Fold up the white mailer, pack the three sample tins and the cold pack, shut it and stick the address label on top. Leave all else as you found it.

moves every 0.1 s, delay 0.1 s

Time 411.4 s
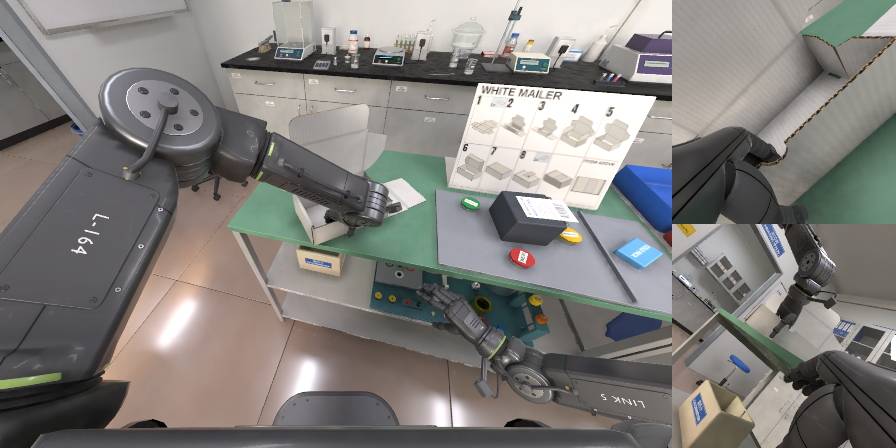C548 R555638299454570555455428554081t513490603i518588605m503590605r489590602l477585587e626566241 L505614343500600500543500410019t513478605i518446605m503447605r490446602l477439591e452530304 E500548

Lt500495500i500506500m500505500r500506500l500505500
Lt500495500i500506500m500505500r500506500l500505500
Lt500495500i500506500m500505500r500506500l500505500
Lt500495500i500506500m500506500r500505500l500504500
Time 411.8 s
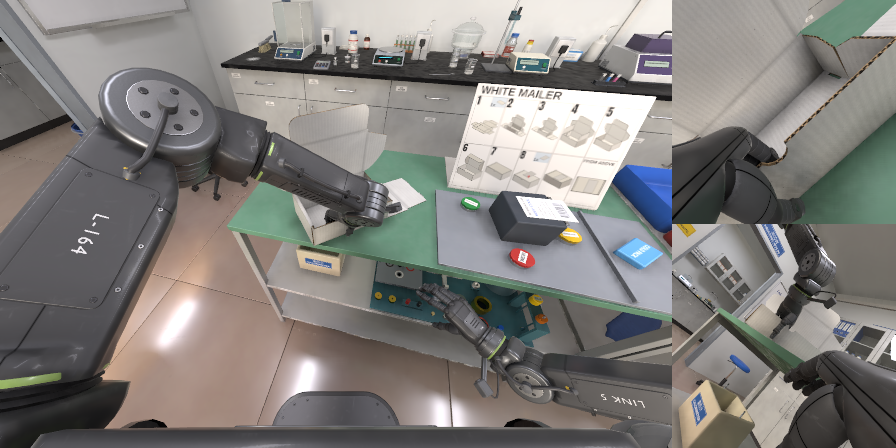C548 R555638299454570555455428554081t513490603i518588605m503590605r489590602l477585587e626566241 L505614343500600500543500410007t513472605i518453606m503453606r490454603l477446591e452530304 E500548

Lt500495500l500504500
Ll500504500
Lt500491497i499505498m500502498r500505499l500509500
Lt501483493i499509496m500504497l500510500
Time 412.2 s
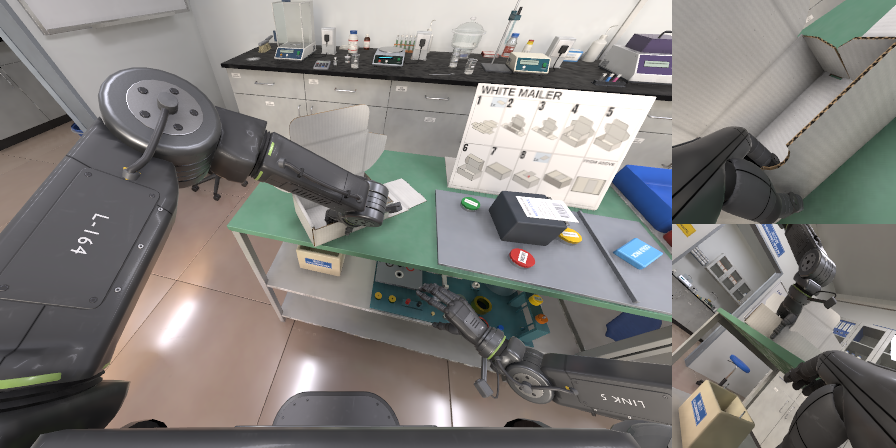C548 R555638299454570555455428554081t513490603i518588605m503590605r489590602l477585587e626566241 L505614343500600500543500410000t513469605i518456606m503456606r490457603l477451592e452530304 E500548

Lt503476488i499513494m501506496r501504498
Lr501505498
Lt502476489i498513494m500506497
Lr500503498
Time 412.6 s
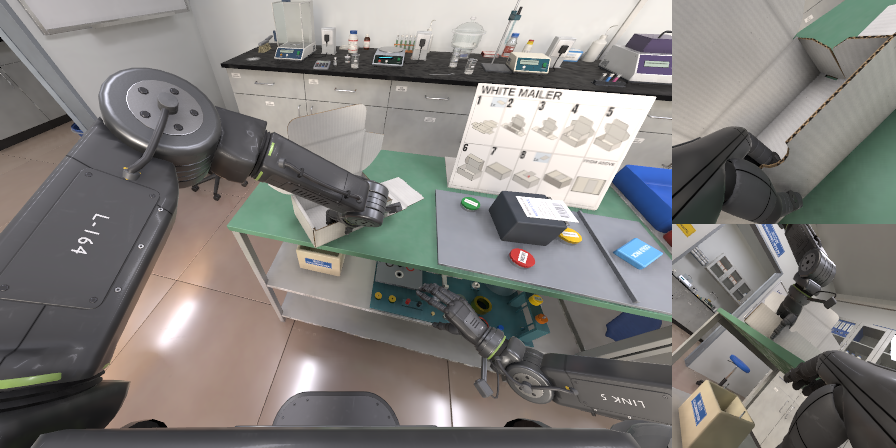C548 R555638299454570555455428554081t513490603i518588605m503590605r489590602l477585587e626566241 L505614343500600500543500410000t514468604i520458605m504458605r490459603l477460592e452530304 E500548

Lm500505498r501504498
hold
hold
L495499499500502500500
L491499500500505500500
